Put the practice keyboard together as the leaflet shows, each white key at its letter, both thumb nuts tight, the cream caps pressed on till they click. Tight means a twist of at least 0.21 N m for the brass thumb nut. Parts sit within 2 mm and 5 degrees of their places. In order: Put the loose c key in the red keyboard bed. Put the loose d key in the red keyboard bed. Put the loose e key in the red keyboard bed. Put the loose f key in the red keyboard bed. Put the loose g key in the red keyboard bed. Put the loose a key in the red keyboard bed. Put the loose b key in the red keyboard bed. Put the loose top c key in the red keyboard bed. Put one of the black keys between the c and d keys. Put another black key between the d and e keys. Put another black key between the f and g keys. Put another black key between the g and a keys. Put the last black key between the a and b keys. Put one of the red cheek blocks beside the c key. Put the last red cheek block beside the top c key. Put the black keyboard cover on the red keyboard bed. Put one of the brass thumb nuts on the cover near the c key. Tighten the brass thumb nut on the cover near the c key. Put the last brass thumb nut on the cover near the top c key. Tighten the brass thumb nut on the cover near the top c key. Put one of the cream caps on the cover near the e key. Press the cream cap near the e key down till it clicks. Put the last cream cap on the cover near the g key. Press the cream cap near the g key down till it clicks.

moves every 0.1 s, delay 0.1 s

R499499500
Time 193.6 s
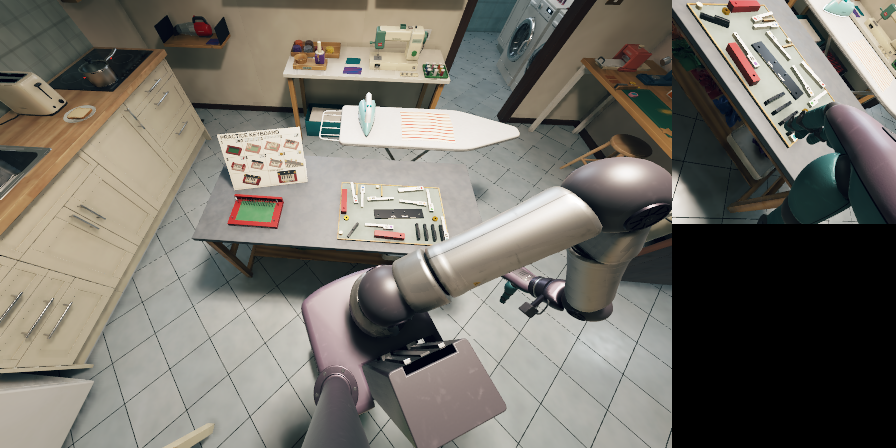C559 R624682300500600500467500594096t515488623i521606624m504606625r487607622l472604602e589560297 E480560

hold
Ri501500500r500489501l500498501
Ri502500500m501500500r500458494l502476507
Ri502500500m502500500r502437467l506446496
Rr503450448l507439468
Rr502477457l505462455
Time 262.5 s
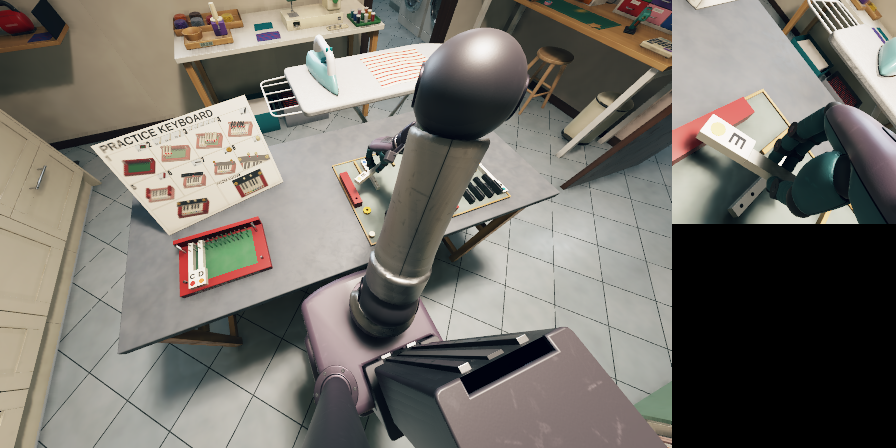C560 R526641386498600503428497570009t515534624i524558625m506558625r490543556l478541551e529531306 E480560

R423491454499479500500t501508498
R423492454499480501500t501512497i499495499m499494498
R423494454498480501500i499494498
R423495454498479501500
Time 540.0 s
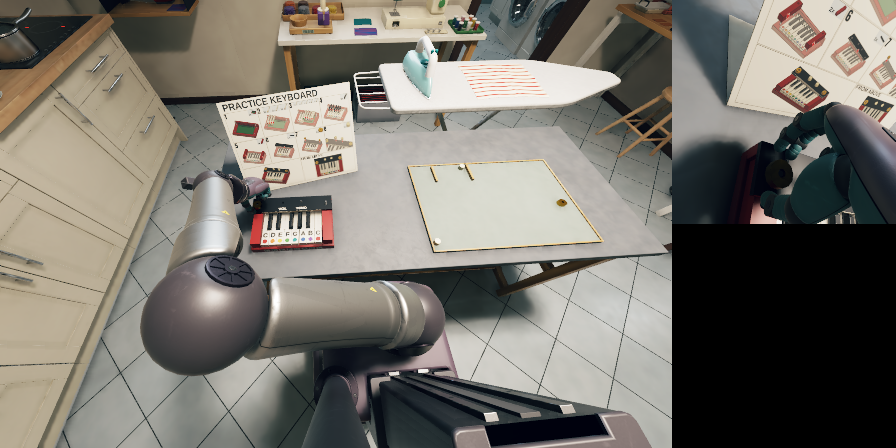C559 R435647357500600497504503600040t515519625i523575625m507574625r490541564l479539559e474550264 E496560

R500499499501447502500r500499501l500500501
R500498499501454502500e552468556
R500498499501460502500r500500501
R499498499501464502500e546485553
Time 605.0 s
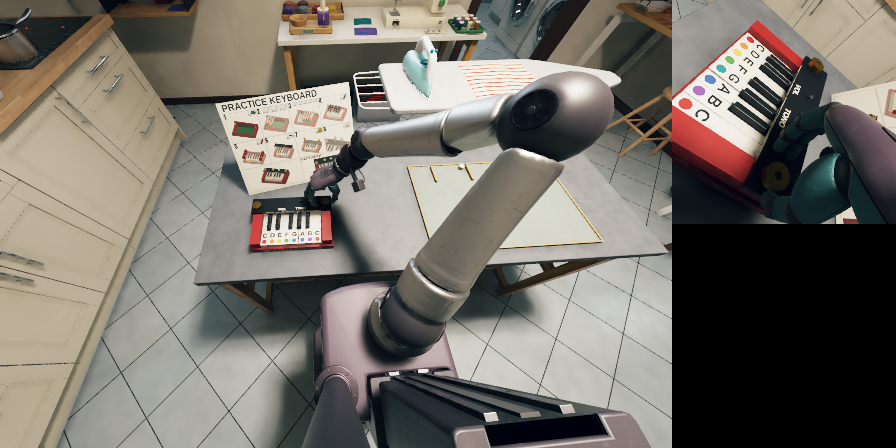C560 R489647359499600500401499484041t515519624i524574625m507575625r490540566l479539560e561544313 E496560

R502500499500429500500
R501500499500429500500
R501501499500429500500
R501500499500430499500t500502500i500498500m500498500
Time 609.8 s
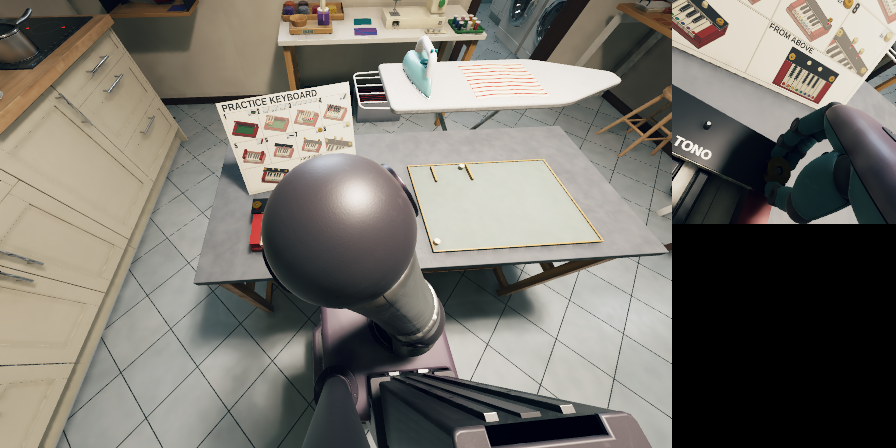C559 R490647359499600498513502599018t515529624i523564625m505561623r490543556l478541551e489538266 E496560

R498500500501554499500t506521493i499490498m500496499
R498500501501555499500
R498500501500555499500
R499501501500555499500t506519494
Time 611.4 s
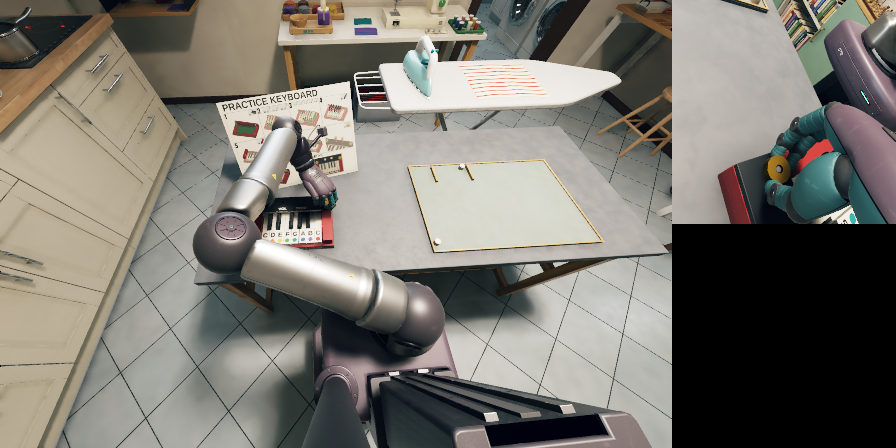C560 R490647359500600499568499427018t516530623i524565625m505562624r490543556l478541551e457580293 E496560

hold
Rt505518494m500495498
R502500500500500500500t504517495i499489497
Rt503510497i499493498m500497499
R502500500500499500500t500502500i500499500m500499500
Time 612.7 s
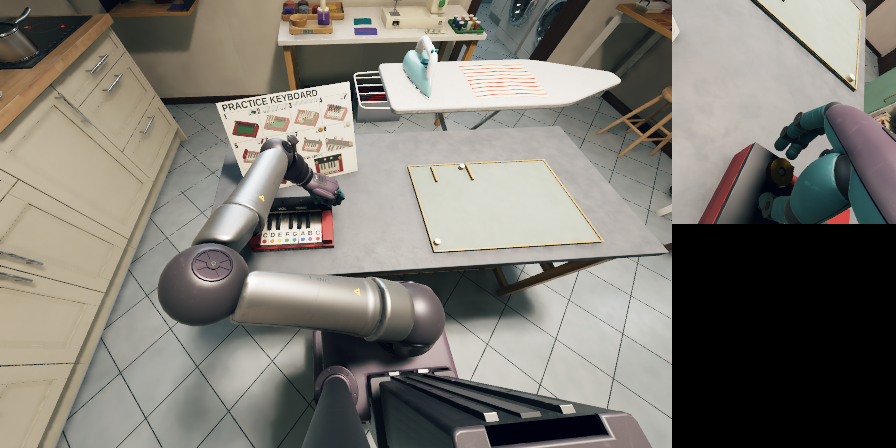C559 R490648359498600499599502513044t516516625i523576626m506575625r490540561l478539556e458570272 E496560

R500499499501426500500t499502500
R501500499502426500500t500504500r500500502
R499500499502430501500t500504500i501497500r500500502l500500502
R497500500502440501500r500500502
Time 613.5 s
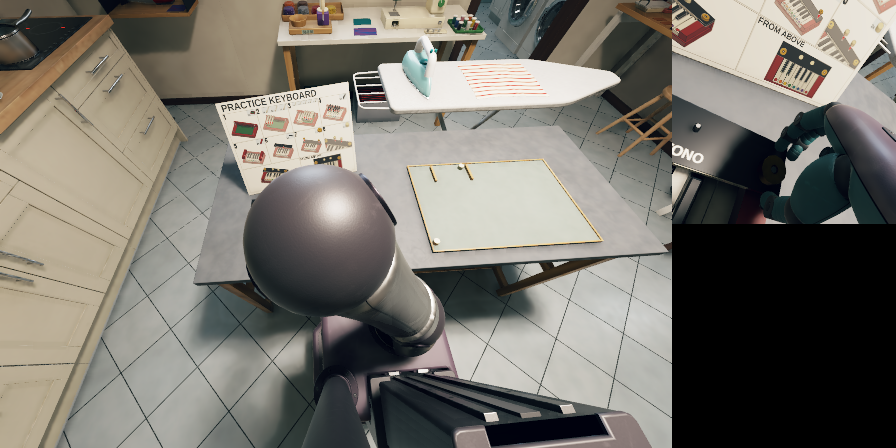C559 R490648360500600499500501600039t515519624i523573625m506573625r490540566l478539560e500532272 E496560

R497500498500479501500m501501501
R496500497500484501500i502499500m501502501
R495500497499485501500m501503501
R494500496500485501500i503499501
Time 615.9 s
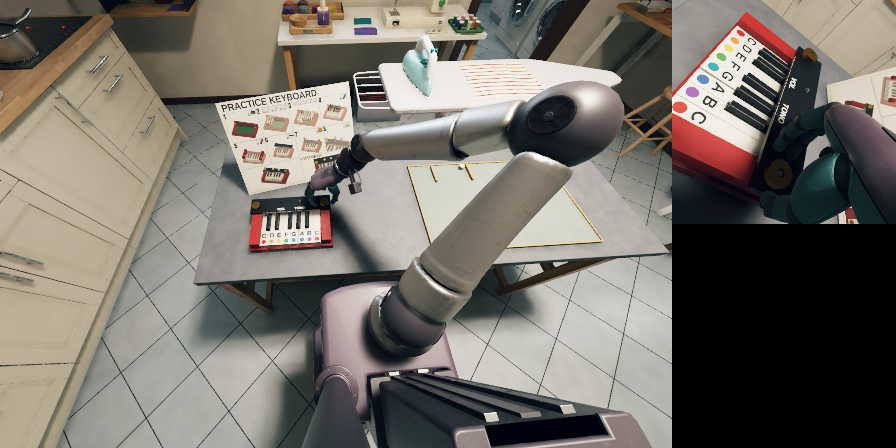C560 R489648359500600499400500492041t515519624i524575625m506575626r490540566l478539560e566545311 E496560

R502500499500426501500i500499500
R501500499500426500500m500499499
R501499499500427500500
R501499499500432500500t500507500i500493500m500492500
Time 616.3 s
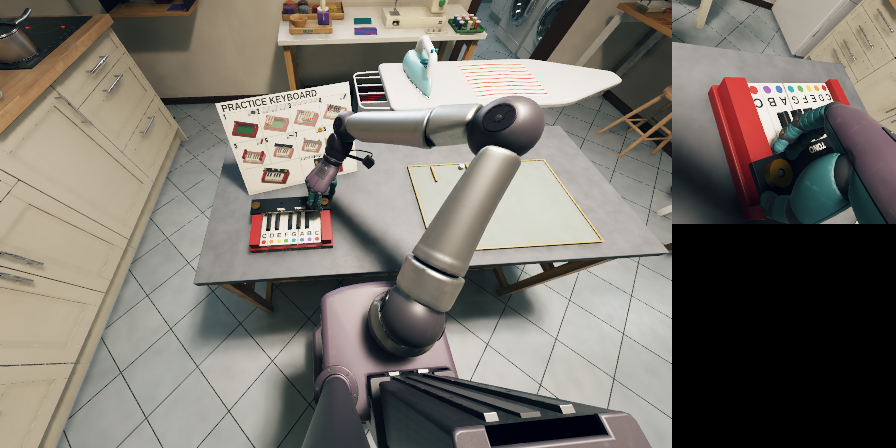C560 R489648359499600500448499415040t515519624i524574625m506575625r490540566l478539560e562562332 E496560

R501499500499454500500t500512500i500488500m500488500
Rt500511500i499488500m500488500
Rt500503500i499494500m500494500
Ri499499499m500500499
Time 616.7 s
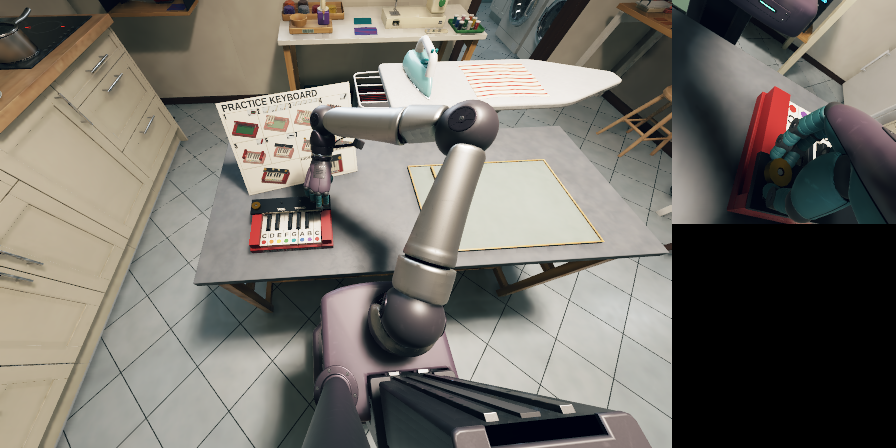C560 R489648359499600499485499401022t516526625i524563626m506564626r490540566l478539560e556566338 E496560

Rt501514496i499494498m500495497r500500498l501500498
R500500499500502500500t502526491i498488496m500490495r500500497
R500500499500510500500t503532487i498485494m499486494l501500497
R500499498500520499500i498484494r500500497
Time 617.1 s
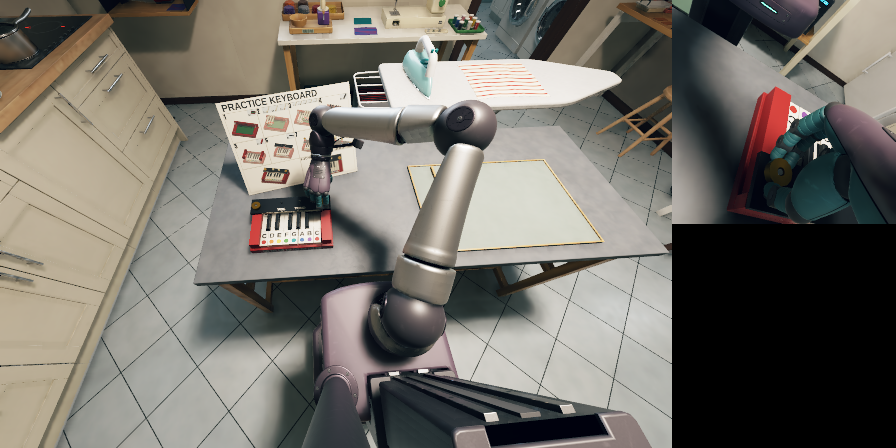C560 R489648359499600499482499402019t515529624i523563625m506562624r490540563l479539558e556566337 E496560

R501499498500534499500t504531488i498483494m499486494r500500497l501500497
R500499498500545499500t504530488i498484495m500487495
R500499498500552500500t504529489i497485495m500488495r500500497l500500498
R500500499500555500500t504527490i497487496m500490496l500500498
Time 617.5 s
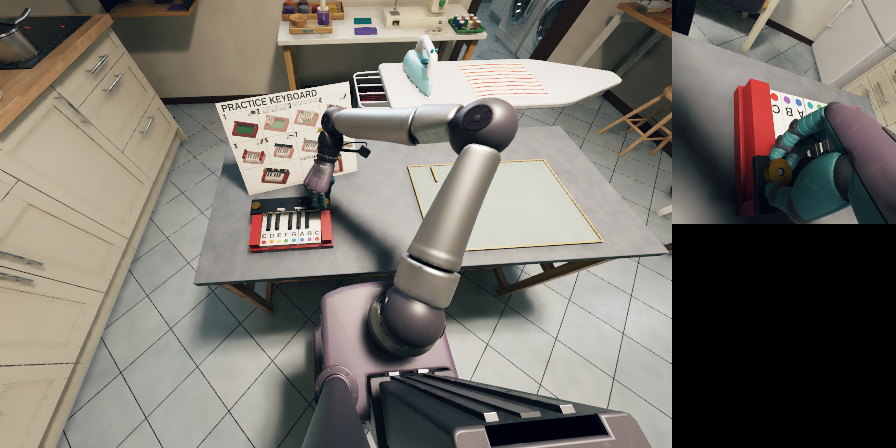C560 R489648359500600499449499414018t514528624i525562625m506561624r490540561l479539555e561563333 E496560

R501500499500556500500t504525491i497488496m500491496r500501497l500500498
R501500499500556500500t504523492i498489496m500492497l500501498
R501500499500556500500t503521493i498490496m500493497r500501498
R500500499500556500500t503520494i499490497r500501499l500501499
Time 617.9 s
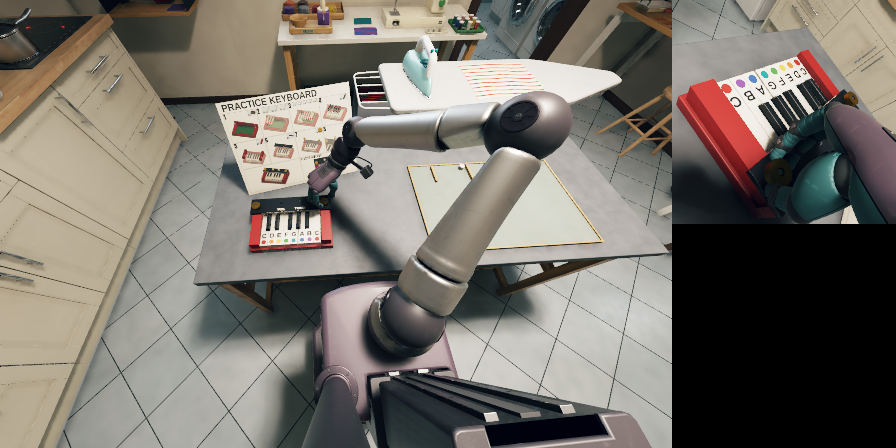C560 R489648359500600499405500468019t514528624i524562625m506562625r490541557l479540552e568551318 E496560

R501500499500556500500t503519494i499491497r500501499l500501499
R501500499500555500500t504520494i498490497l500501499
R501500499500555500500r499501499l500501499
R501500499500554500500t504521493r499501499
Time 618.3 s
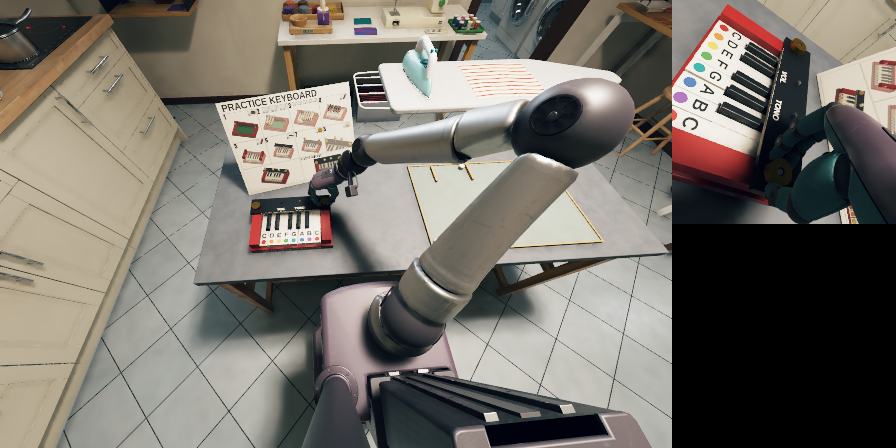C560 R489648359499600499404500529019t514528624i524562625m506562625r490542556l478541551e563540305 E496560

R501501499500549499500t504522493i498489496m500492497r500502499
R501501499500543499500t504523493
R501501499500537499500r500501500
R501501499500529499500
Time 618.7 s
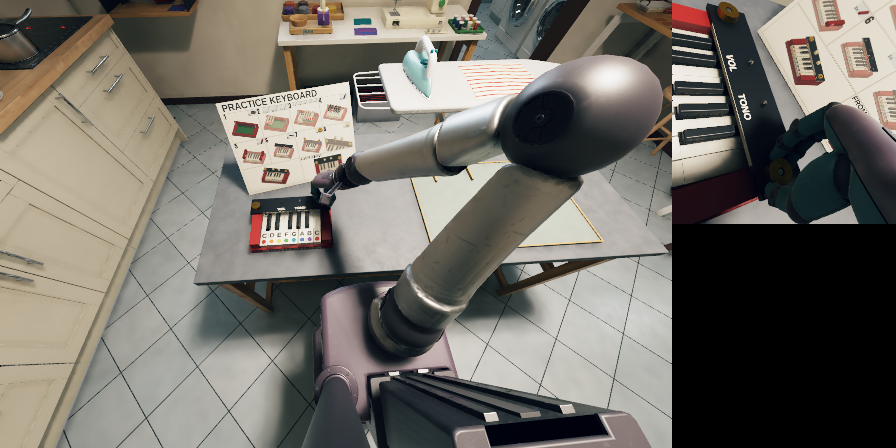C559 R489648360499600498431501572019t514528624i524562625m506562625r490543556l478542551e546531295 E496560

R501501499500522500500t505524492i498488496m499491497
R501501499500517500500
R502501499500514500500
R501501499500513499500
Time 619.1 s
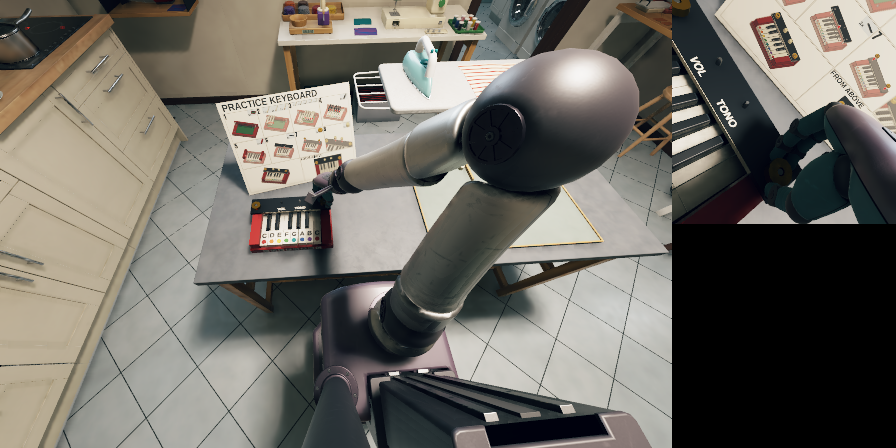C559 R489648360499600499449501586019t515528624i524562625m505561625r490543556l478542551e535528289 E496560

R502501499500513499500
R501501499500513499500
R502501499500513500500
R501501499500513500500
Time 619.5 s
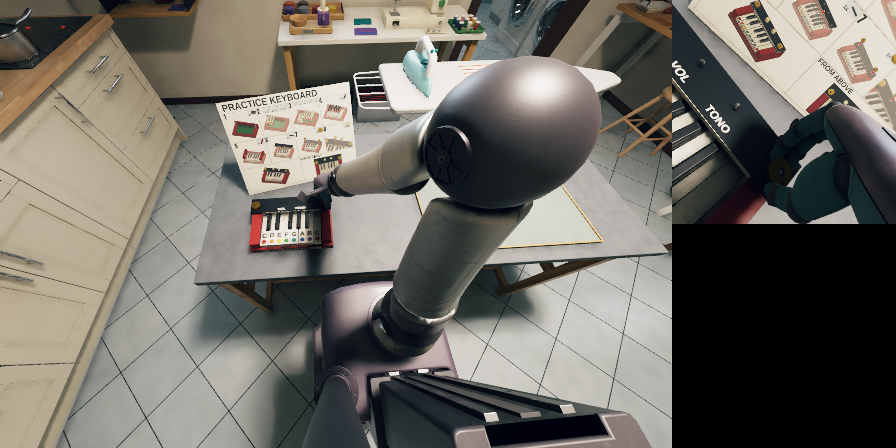C559 R489648360499600499462501592019t515528624i524562625m505561625r490543556l478542551e525528284 E496560

R502501499500513500500
R501501499500514499500e467503484
R501501499500514499500
R502501499500515499500
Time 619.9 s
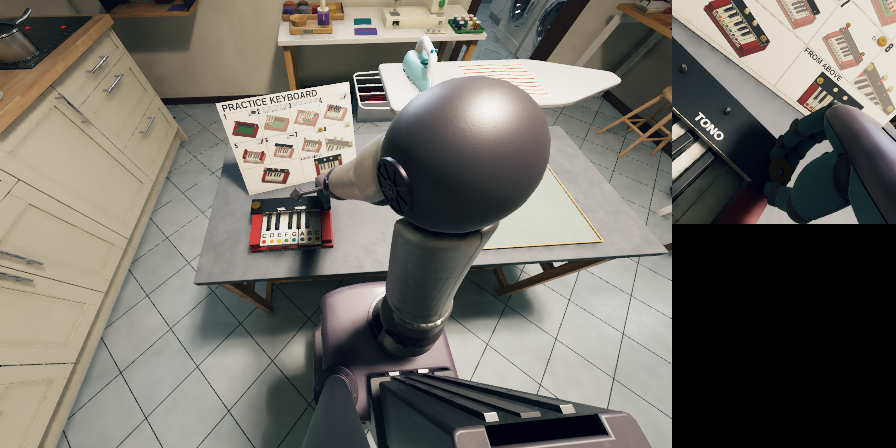C559 R489648360499600499474501597019t515528624i524562625m505561625r490543556l478542551e518528281 E496560

R502501499500515499500
R502501499500515499500
R502501499499515499500
R502502499499523499500e455516477
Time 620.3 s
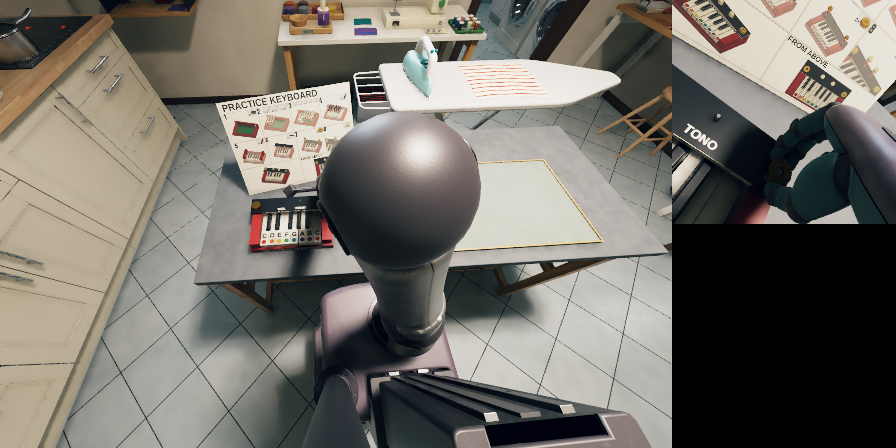C559 R489648360499600499491501600019t515529624i524563625m505561625r490543556l478542551e507530275 E496560

R502502499499535499500
R502501499500547499500t503523492m501493497
R502501499500553498500
R502501499500555498500
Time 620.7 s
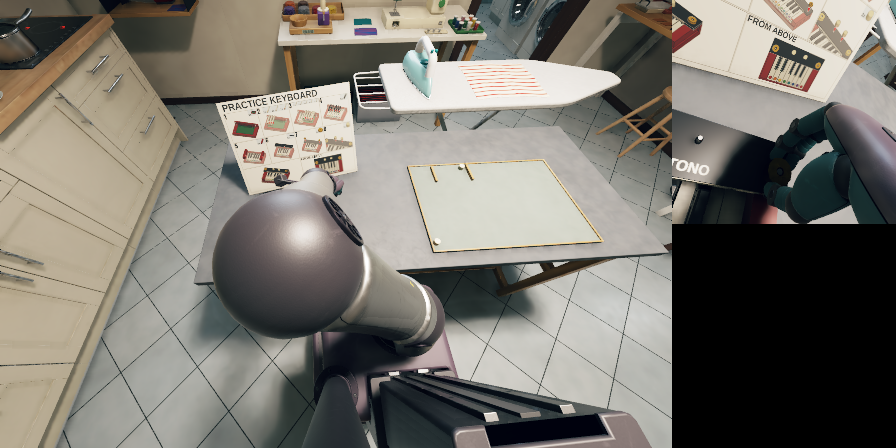C559 R490648360499600499537501593019t515528624i524562625m506561625r490543556l478542551e483542263 E496560

R502501499499556499500e438557489
R502501499499556499500
R502501499499556499500
R502501498499556499500t508523493i498490497m499491497
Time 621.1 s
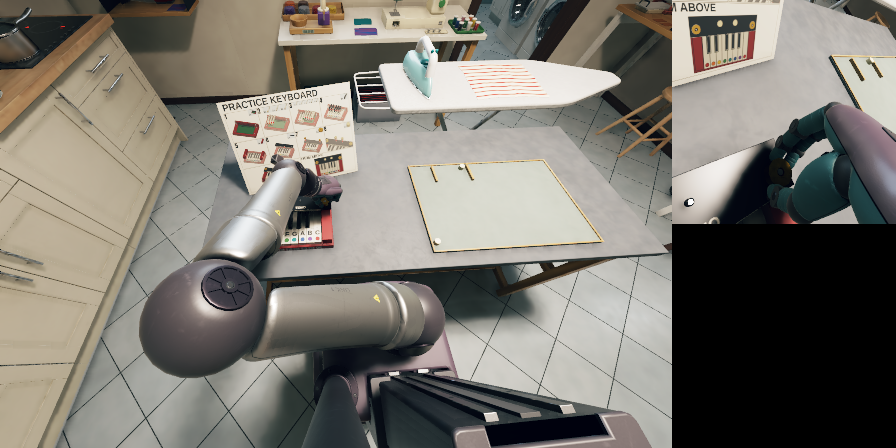C559 R490648360499600499579502561019t511528624i524561625m507563625r490543556l478542551e468555261 E496560

R502501498499556499500
R502501497499551499500t511523492m499490496
R503501496498543499500
R502501496498530499500t509521493i498493498
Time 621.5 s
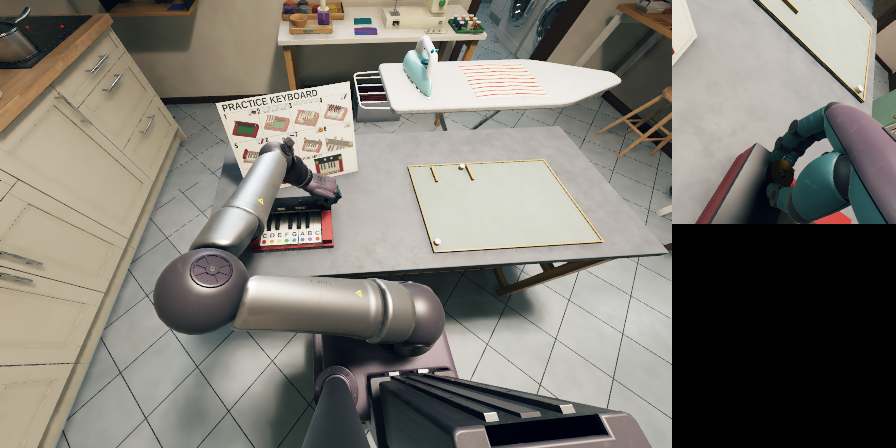C560 R490648360499600500600501506018t512529624i524560625m507564625r490543556l478542551e459568269 E496560

Rm499489496
R502501496499508500500t510521493i498492497
Rt511521493
hold
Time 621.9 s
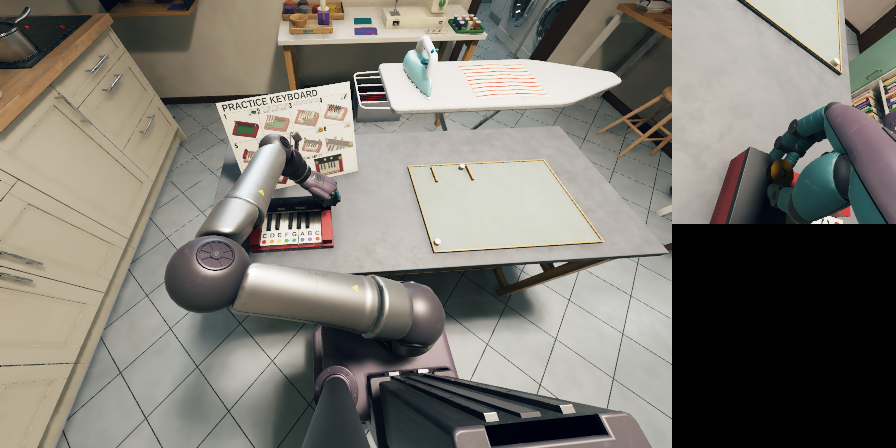C560 R490648360500600500599500486018t512529624i525560625m506563625r490543556l478542551e457572275 E496560

hold
R502501497499505500500
R502501497499510500500t512521493
R502501497499517500500
R502501497499521500500
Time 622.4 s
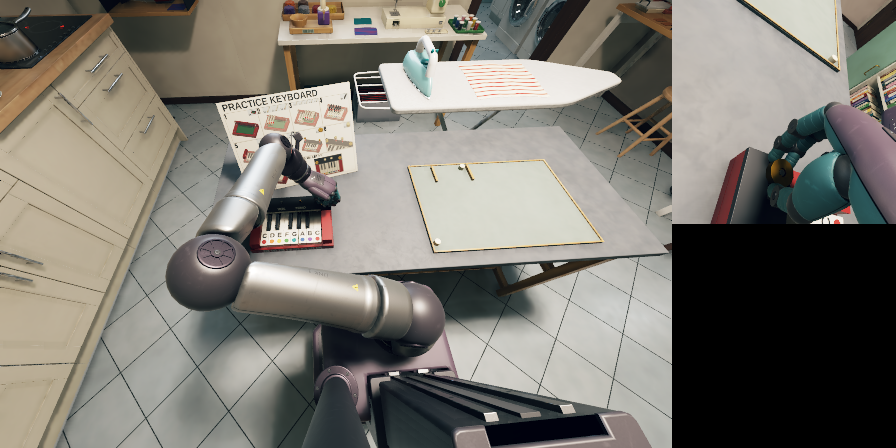C560 R490648360499600499598500481018t512529624i525560625m506563625r490543556l478542551e457573278 E496560

R502501496499521500500t513521493
R502501496499518500500
R502501498500512500500t514522493i497490497
hold
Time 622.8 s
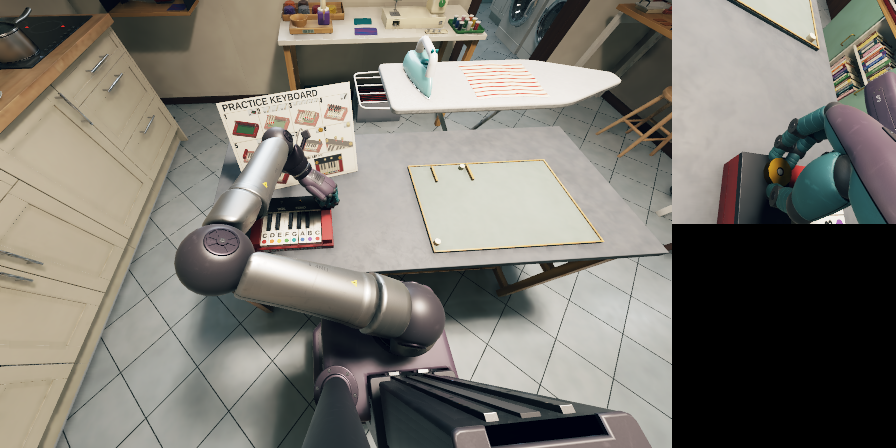C559 R490648359499600499592500461018t513528624i525561625m506562625r490543556l478542551e456575283 E496560

hold
hold
Rt510517495i498492497m500494497
Rt503506499i499497499m500498499
R502500499t500499500i500501500m500501500
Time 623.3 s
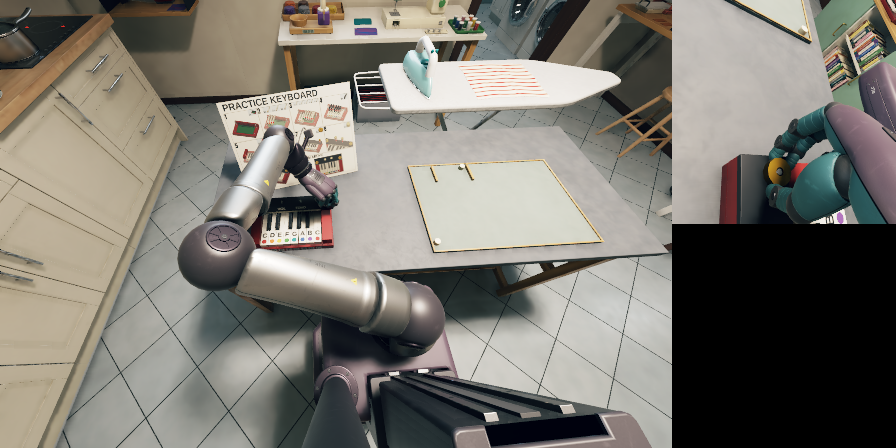C559 R490648359499600499591500458019t513528624i525561625m506562625r490543556l478542551e456575283 E496560

Rt501497500i500503500m500503500
Rt502495500i500506500m500505500
Rt503490500i500513500m500511500r500498503l500499504
Rt504490500i499511500r500499503l500499503
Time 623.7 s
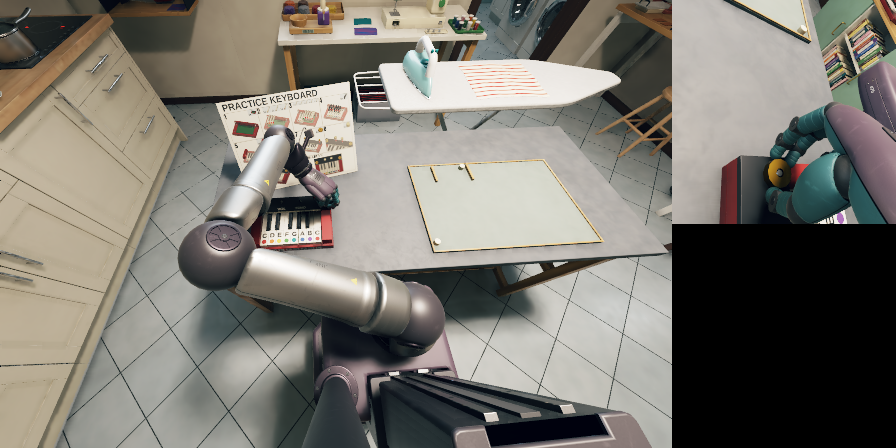C560 R490648359499600499591500458028t512524624i525566625m506566625r490543556l478542551e456575283 E496560

Ri499506500r500498506l501498505
Rt503495500r500499503l500500503
Rt502498500l500500503
Rr500500502l500500503
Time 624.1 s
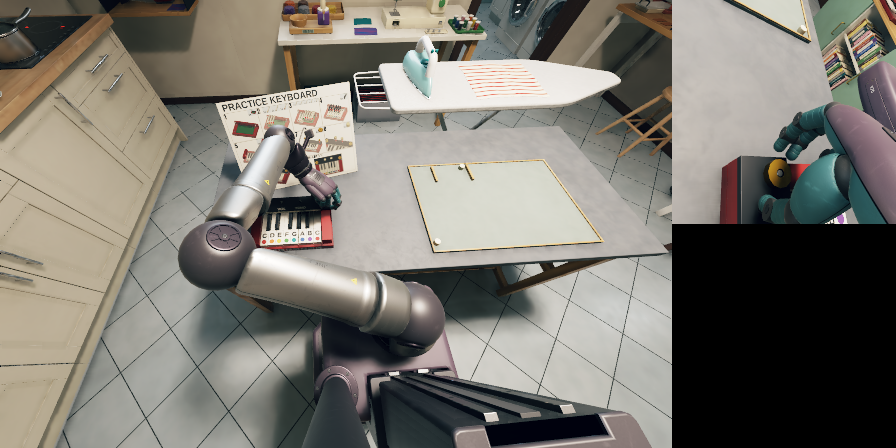C560 R490648359499600499590500457045t516515624i524574625m506574625r490541561l478540557e456575283 E496560

Rt500501500l501500502
R501498500r500500502
R504487501500499500500t500502500r500500502l501500501
R511475504500496500500t499505500i500496500m500496500r500499503l500499501
R532473511500486500500l500499501
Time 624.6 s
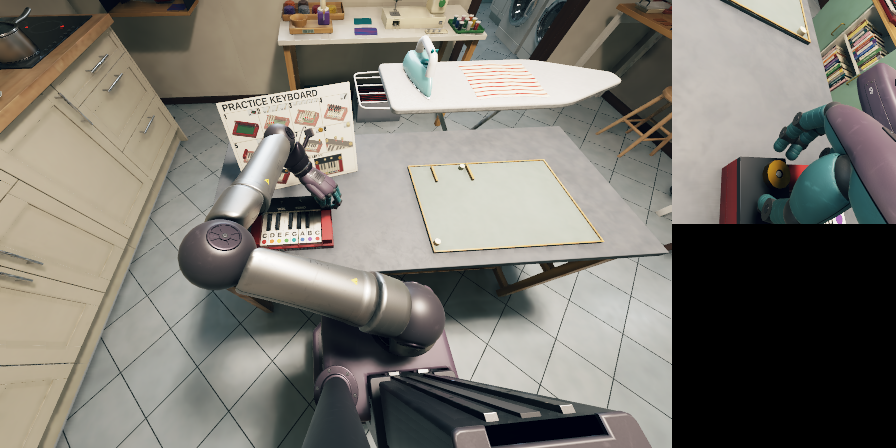C560 R491645360499600499591500459042t516517624i524574625m506574625r490541565l479540559e457573283 E496560

R554480520500474501500t499505500e512479501
R573490527500465501500t499504500e515476505
R581496530501461500500t499504500e520473511
R585499531501459500500t500503500i500498500m500498500r500500499e527467517
